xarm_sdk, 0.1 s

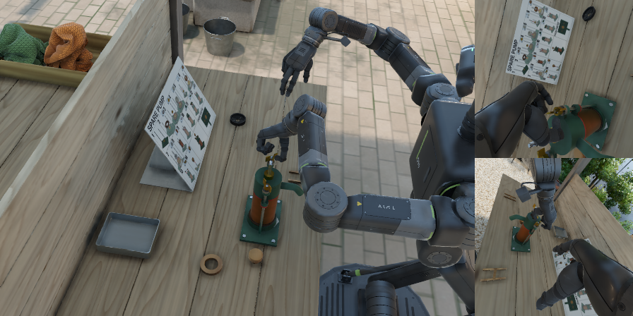R 450 -304 1105, 4 7 -100, 53 85 9, 96, tips 15 -12 123, 24 103 125, 7 106 125, -10 40 66, -21 39 60. L 495 -56 1003, 3 35 -93, -84 51 17, 16, tips 17 -25 107, 17 -69 108, 6 -44 73, -10 -40 66, -22 -41 58. Base. Camera 492 947 2000, 7 -70 -71, -99 -16 6
right.set_servo_cartesian([449.8, -304.3, 1104.7, 175.0, -0.1, 148.1])
right.set_gripper_position(850)
right.move_thumb(14.7, -12.0, 123.0)
right.move_index(23.7, 103.3, 125.1)
right.move_middle(6.5, 106.0, 125.4)
right.move_ring(-9.8, 40.3, 65.8)
right.move_little(-21.2, 39.3, 59.6)
left.set_servo_cartesian([495.3, -55.7, 1002.8, 169.8, 18.3, -124.3])
left.set_gripper_position(143)
left.move_thumb(16.6, -25.1, 106.9)
left.move_index(17.0, -68.8, 107.7)
left.move_middle(6.1, -43.6, 73.5)
left.move_ring(-9.6, -39.9, 65.8)
left.move_little(-21.7, -40.6, 57.9)
base.move(0.0, 0.0, 0.0)

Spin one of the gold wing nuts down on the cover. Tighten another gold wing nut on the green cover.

right.set_servo_cartesian([449.8, -304.3, 1104.6, 175.0, -0.1, 148.1])
right.move_thumb(14.5, -12.3, 123.3)
right.move_index(23.2, 105.0, 124.4)
right.move_middle(6.5, 106.0, 125.7)
right.move_ring(-10.0, 40.6, 65.0)
right.move_little(-20.8, 39.6, 59.1)
left.set_servo_cartesian([495.2, -55.5, 1020.3, 169.9, 18.3, -124.3])
left.move_thumb(16.6, -24.4, 106.6)
left.move_index(16.9, -68.8, 108.1)
left.move_middle(6.1, -43.6, 74.2)
left.move_ring(-9.6, -40.0, 66.3)
left.move_little(-20.7, -38.8, 59.7)
base.move(0.1, 0.0, 0.0)
